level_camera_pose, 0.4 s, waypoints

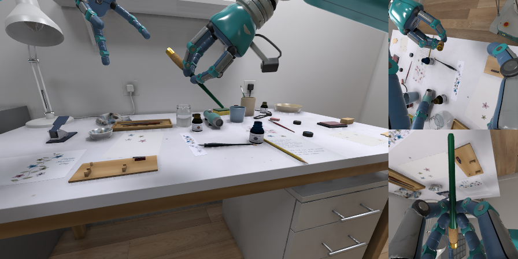R -1 -11 329, -68 71 19, -66 -49 -57, 12, tips 0 -13 123, 11 0 123, 0 13 123, -13 0 123. L -138 -99 364, 67 72 -18, -35 10 -93, 113, tips 0 64 124, 97 0 108, 0 -63 124, -93 0 112. Base. Head 6 17. Camera 941, 0 29 96, 100 0 0
R500497332432571519434451443012t500500500i500500500m500500500r500500500 L466475341567572482465510407113t500500500i500500500m500500500r500500500 B500500500 E500500

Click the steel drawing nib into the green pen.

R502498334431570519444466425000t500511494i485500491m500483490r517500491 L465485340559579485471504404089t500489500m500517500r497500497
